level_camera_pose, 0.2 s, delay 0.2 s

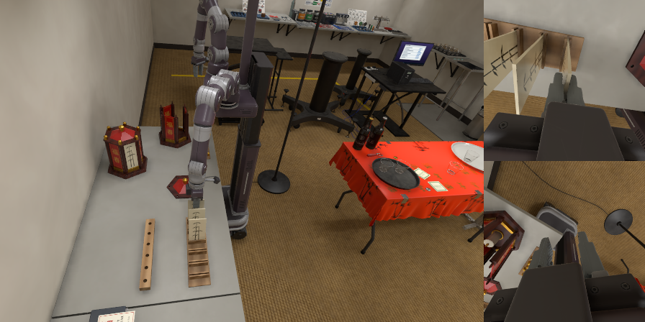R -207 770 1833, 0 100 0, 57 0 82, 40. L -87 960 830, 0 100 0, -18 0 98, 8. Base. Camera 1105, 8 63 77, 99 -13 0
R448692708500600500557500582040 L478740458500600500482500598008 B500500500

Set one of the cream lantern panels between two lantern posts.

L478738458500600500482500598000
